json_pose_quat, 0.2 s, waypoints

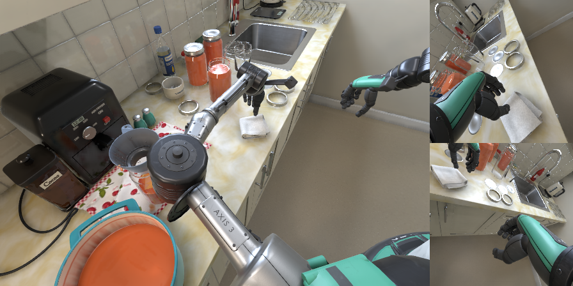R 500 -203 105, -1 0 -100, 98 21 -1, 33, tips 15 23 125, 21 70 126, 4 70 125, -13 71 122, -28 73 109. L 635 68 76, 0 0 -100, -89 45 0, 30, tips 15 -24 125, 21 -69 125, 4 -69 126, -12 -70 122, -28 -72 109. Camera 99 322 576, 64 -11 -76, -25 -97 -7
{"right": {"position": [0.500, -0.203, 0.105], "rotation": [0.005, -0.628, -0.778, 0.002], "gripper": 0.033, "thumb": [0.015, 0.023, 0.125], "index": [0.021, 0.070, 0.126], "middle": [0.004, 0.070, 0.125], "ring": [-0.013, 0.071, 0.122], "little": [-0.028, 0.073, 0.109]}, "left": {"position": [0.635, 0.068, 0.076], "rotation": [0.001, 0.523, -0.852, 0.001], "gripper": 0.030, "thumb": [0.015, -0.024, 0.125], "index": [0.021, -0.069, 0.125], "middle": [0.004, -0.069, 0.126], "ring": [-0.012, -0.070, 0.122], "little": [-0.028, -0.072, 0.109]}}

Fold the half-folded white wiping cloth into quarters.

{"right": {"index": [0.021, 0.071, 0.126], "ring": [-0.012, 0.070, 0.122]}, "left": {"position": [0.636, 0.063, 0.071], "rotation": [-0.003, 0.588, -0.809, 0.000], "index": [0.021, -0.070, 0.125]}}
